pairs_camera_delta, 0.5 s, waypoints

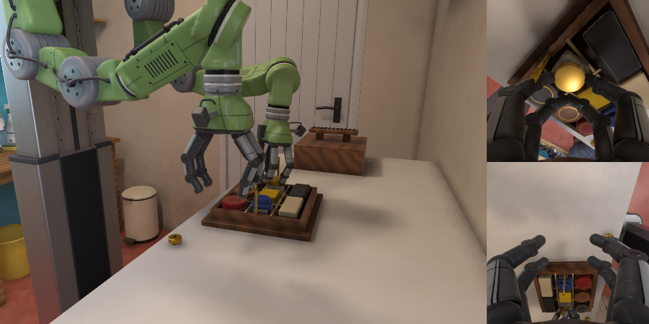R -32 37 567, 0 97 26, -95 -8 30, 61, tips 19 -38 146, 18 38 147, -18 37 147, -18 -38 146. L 68 40 870, -10 97 22, 46 24 -86, 38, tips 18 29 146, 18 -24 146, -18 -5 145, -18 5 146. Base. Camera 333, 0 -97 -26

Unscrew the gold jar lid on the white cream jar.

R: grip=-1 thumb thumb_x=+0 thumb_y=+0 thumb_z=+0 index index_x=+0 index_y=+0 index_z=+0 middle middle_x=+0 middle_y=+0 middle_z=-1 ring ring_x=+0 ring_y=+1 ring_z=+0 | L: position x=+4 y=-1 z=-5 rotation rx=+0.1 ry=-19.6 rz=-5.5 grip=-15 thumb thumb_x=+0 thumb_y=-17 thumb_z=-5 index index_x=+0 index_y=+24 index_z=-8 middle middle_x=+0 middle_y=+20 middle_z=-11 ring ring_x=+0 ring_y=-21 ring_z=-11 | base forward=+0 left=+0 turn_left=+0.0
